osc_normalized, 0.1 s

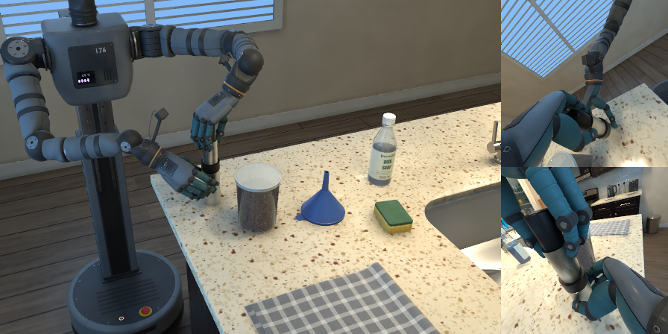R 500 207 74, -12 78 -62, 99 16 1, 39, tips 17 19 125, 19 74 125, 4 73 125, -11 66 121, -27 70 109. L 498 213 185, 1 -1 -100, -13 99 -1, 29, tips 22 -24 124, 20 -71 126, 3 -67 126, -12 -62 122, -27 -64 109. Camera 1611 -148 859, -78 33 -54, 38 92 1

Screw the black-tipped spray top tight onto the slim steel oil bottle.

[0.000, 0.000, 0.000, 0.000, 0.000, 0.000, 0.15, 0.000, 0.000, 0.000, 0.000, 0.006, 0.000, 0.000, 0.000, 0.000, 0.000, 0.000, 0.000, 0.000, 0.010, 0.000, 0.000, -0.001, 0.022, 0.001, 0.004, 0.006, 0.36, 0.000, 0.000, 0.000, -0.001, -0.006, 0.000, 0.000, 0.000, 0.000, 0.000, -0.010, 0.000, 0.000, -0.009, 0.000]
